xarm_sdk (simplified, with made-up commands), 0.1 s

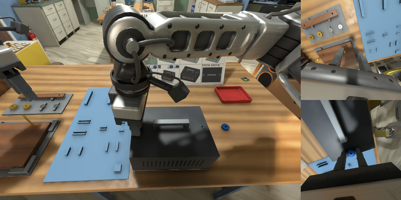R 307 6 104, -1 0 -100, -98 22 1, 30. L 409 300 147, 0 0 -100, -57 -82 0, 44. Base. Head -6 45. Camera 121 -8 371, 71 -7 -70, -10 -100 0
right.set_servo_cartesian([307.2, 6.2, 103.6, 179.6, 0.1, -102.6])
right.set_gripper_position(234)
left.set_servo_cartesian([409.3, 299.7, 147.3, -180.0, 0.3, -34.7])
left.set_gripper_position(338)
base.move(0.0, 0.0, 0.0)
head.move(-5.6, 44.6)

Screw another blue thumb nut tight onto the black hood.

right.set_servo_cartesian([307.4, 6.4, 103.7, 180.1, 0.2, -102.5])
right.set_gripper_position(2)
left.set_servo_cartesian([409.3, 299.6, 147.6, -180.0, 0.3, -34.7])
